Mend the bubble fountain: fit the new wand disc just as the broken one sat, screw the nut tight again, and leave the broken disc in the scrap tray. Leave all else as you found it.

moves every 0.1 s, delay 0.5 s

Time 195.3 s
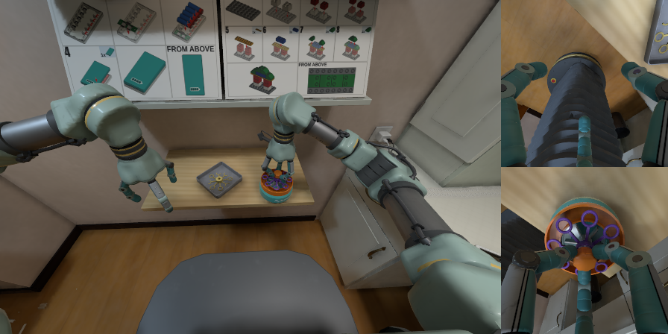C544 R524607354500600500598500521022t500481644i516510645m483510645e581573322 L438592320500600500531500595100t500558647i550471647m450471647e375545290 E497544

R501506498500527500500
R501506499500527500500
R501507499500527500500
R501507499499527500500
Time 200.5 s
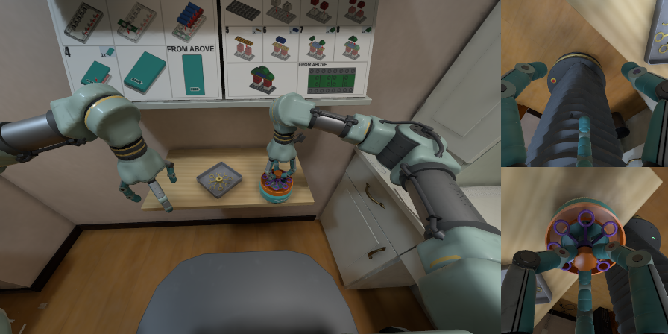C544 R524607354501600501510501401022t500481644i517509645m483510645e586556322 L438592320500600500531500595100t500558647i550471647m450471647e375545290 E497544

hold
R500506499499503500500
hold
R500506499500503500500
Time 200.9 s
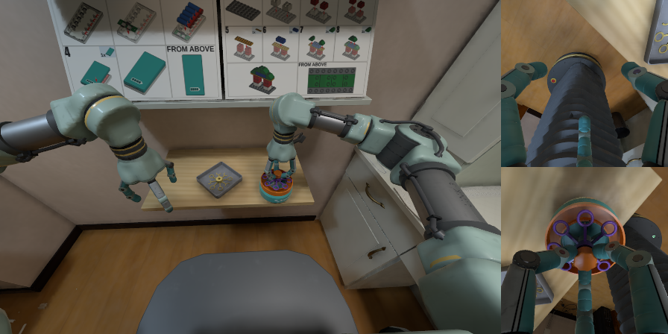C544 R524607354500600500508500400022t500482644i517509645m483510645e586556322 L438592320500600500531500595100t500558647i550471647m450471647e375545290 E497544

R500506499500504500500
R500506499500505500500
R500506499500506500500
R500506499499507500500
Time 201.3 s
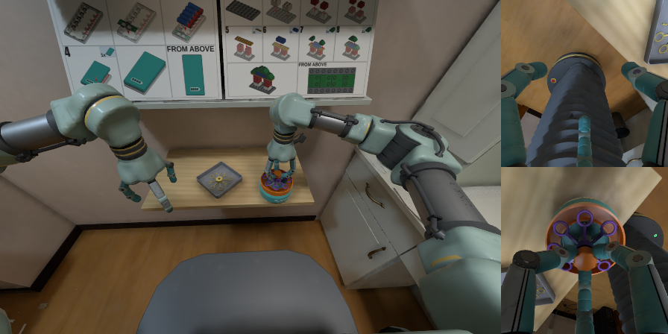C544 R524607354500600500506500400022t500482644i517509645m483510645e587555322 L438592320500600500531500595100t500558647i550471647m450471647e375545290 E497544

R501506499499507500500
R500506499499507499500t501522488i466489478m525478481
R500506499500506499500
R500506499500506499500
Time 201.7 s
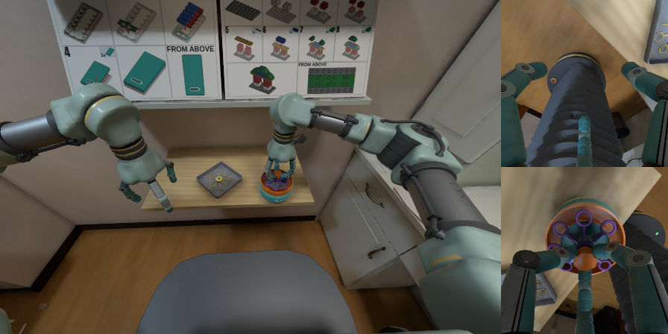C544 R524607354500600501503501400022t500481644i517509645m483510645e587555322 L438592320500600500531500595100t500558647i550471647m450471647e375545290 E497544

R500506499500507500500
R500506499500507500500
R500507499500507500500
R500506499500506500500
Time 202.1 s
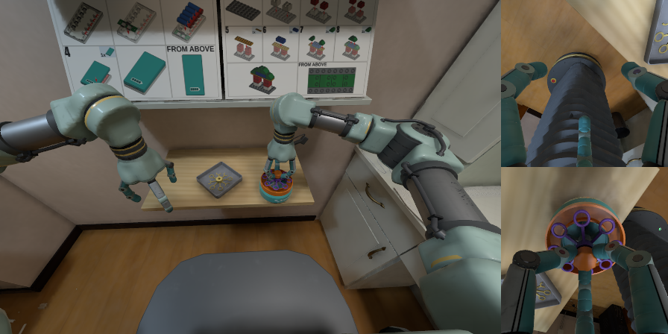C544 R524607354500600500497500400022t500481644i517509645m483510645e587555322 L438592320500600500531500595100t500558647i550471647m450471647e375545290 E497544

R500506499499507500500
R500506499499506500500
hold
hold
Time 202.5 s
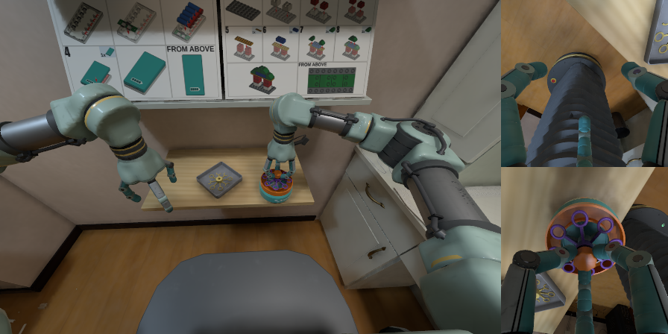C544 R524607354500600500491501400022t500481644i517510645m483510645e587554322 L438592320500600500531500595100t500558647i550471647m450471647e375545290 E497544

hold
R500504499
R500501499
R500499499
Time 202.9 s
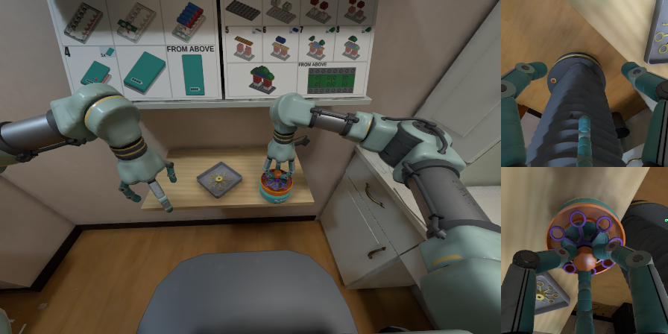C544 R524607354500600500485500401022t500481644i517510645m483510645e587553322 L438592320500600500531500595100t500558647i550471647m450471647e375545290 E497544

R501497499t501517491i473491484m521485487
Rt500506498i490497496m507494497
R500497499t500499500i501500500m500501500
R500497499t500498500i502501500m499501500
Rt500497500i502501500m498501500
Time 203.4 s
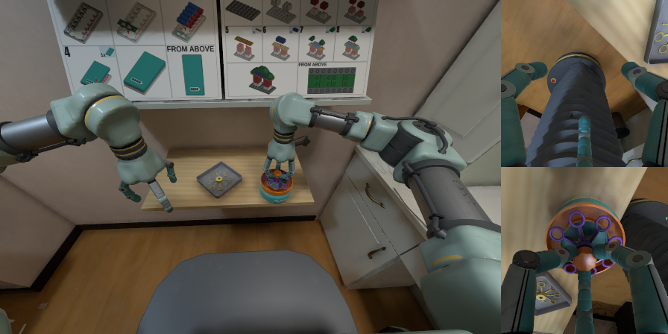C544 R524607354500600500484500401022t500481644i517510645m483510645e587553322 L438592320500600500531500595100t500558647i550471647m450471647e375545290 E497544

Rt500496500i502502500m497501500
Rt500494501i505503500m494502500
hold
Rt500496501
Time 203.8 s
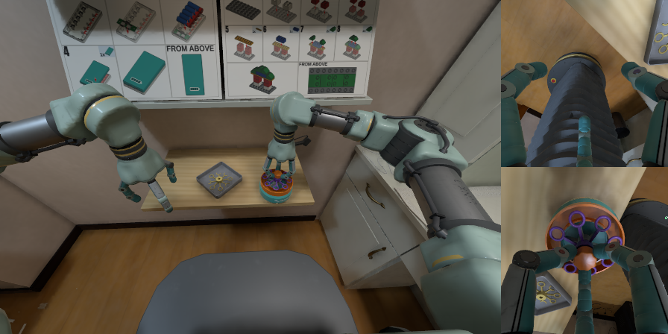C544 R525607354500600500484500401025t500480645i518510646m482511646e588553322 L438592320500600500531500595100t500558647i550471647m450471647e376544289 E497544

Ri502501501m498501501
Rt500498501
R501499499
hold
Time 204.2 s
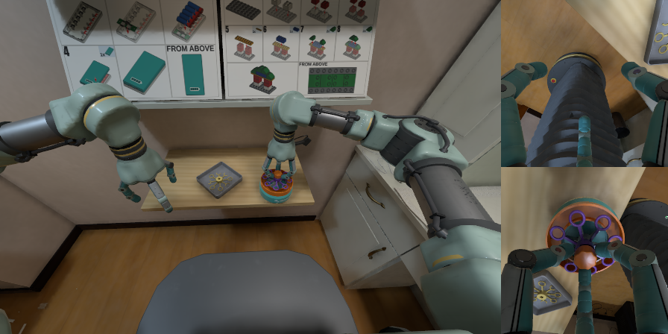C544 R525607354500600500483500401032t500476645i521512646m479512646e587552322 L438592320500600500531500595100t500558647i550471647m450471647e376544289 E497544

hold
R501499498502500501500
R501499498505500503500
R502500497507500505500
R502500497509500506500
R503499498509500506500
R502499498510500507500
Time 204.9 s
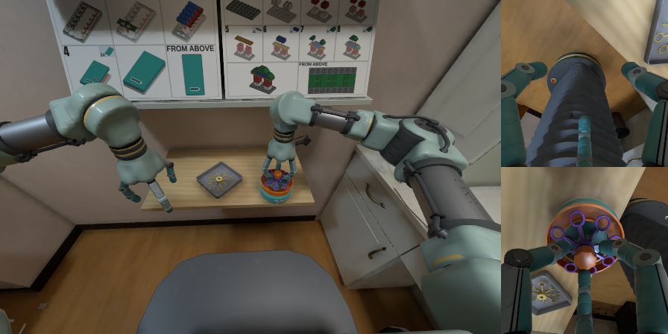C544 R525607354500600500483500401042t500471647i525514647m475514647e587552322 L438592320500600500531500595100t500558647i550471647m450471647e376544289 E497544

R502498498509500506500
R500498498508500506500
R500499498
hold
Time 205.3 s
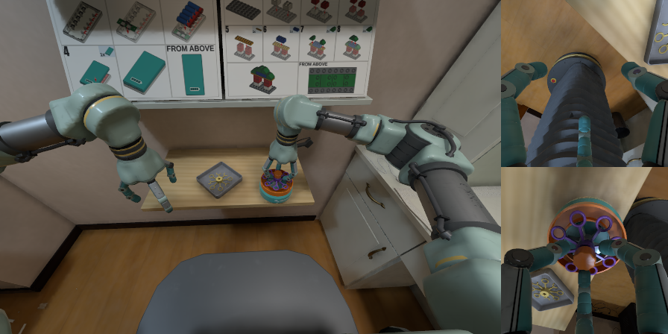C544 R525607354496600507483506402042t500471647i525514647m475514647e591554321 L438592320500600500531500595100t500558647i550471647m450471647e376544289 E497544

hold
Rt500505500i496498500m504498500
Rt500512500i489494500m510494500
Rt500507498i492496497m508495497
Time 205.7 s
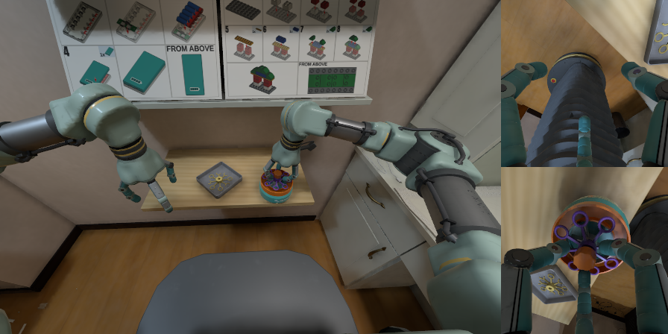C544 R525607354490598516482514403042t500471647i525514647m475514647e596557318 L438592320500600500531500595100t500558647i550471647m450471647e376544289 E497544

Rt500503500i497499500m503499500
Rt500503499i495498498m504498498
R501498499t500512495i485491493m515492493
Rt500520490i475485485m525486485
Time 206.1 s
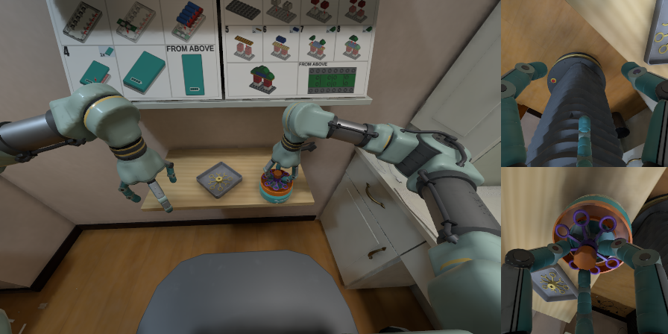C544 R525607354488598518482515403038t500473647i524513647m476513647e597558318 L438592320500600500531500595100t500558647i550471647m450471647e376544289 E497544

Rt500523487i470483480m529483480
Rt500522488m528484481
Ri471484481
hold
Rm528484481
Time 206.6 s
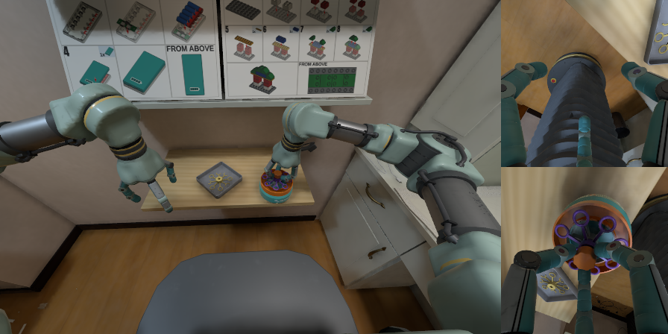C544 R525607354488598517482515403025t500480646i519511647m482510646e597558318 L438592320500600500531500595100t500558647i550471647m450471647e376544289 E497544

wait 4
R500497499
hold
hold
R501495499
R501493499
R501491499501501500500
R500489499
R500490499501502500500
R499492501500503500500
R499492502500504500500
R500493503500505500500
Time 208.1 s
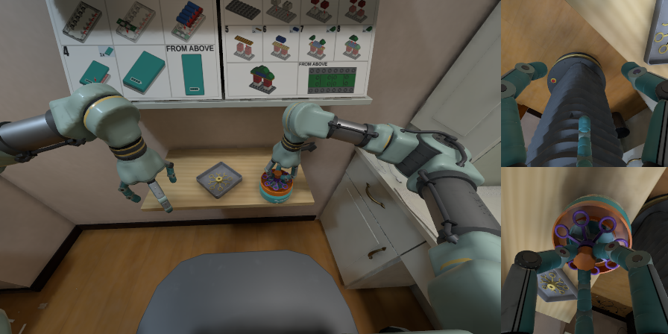C544 R525607354489598517482515403023t500482645i518510646m482510646e597558317 L438592320500600500531500595100t500558647i550471647m450471647e376544289 E497544

R500494504500505500500
R500496504500506500500
R500496504500507500500t500521489i471485481
R500496504501508500500
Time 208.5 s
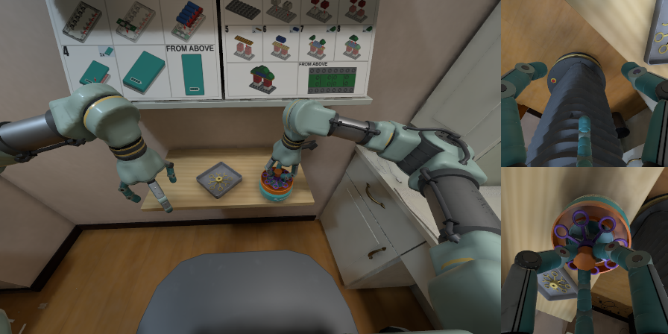C544 R525605354489598518481516403023t500482645i518510646m482510646e597557317 L438592320500600500531500595100t500558647i550471647m450471647e376544289 E497544

R500496505501510500500
R500496505501510500500
R500496505500510501500
R500496505500510501500
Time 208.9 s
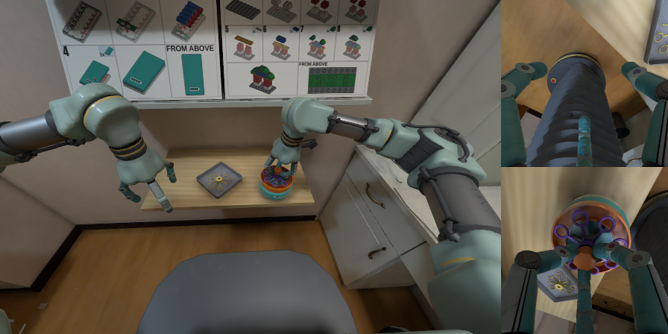C544 R525604355490598518475515404023t500482645i518510646m482510646e596555318 L438592320500600500531500595100t500558647i550471647m450471647e376544289 E497544

R500496505500510501500
R500496506500510500500
R500496506500510500500
R500496506500510500500
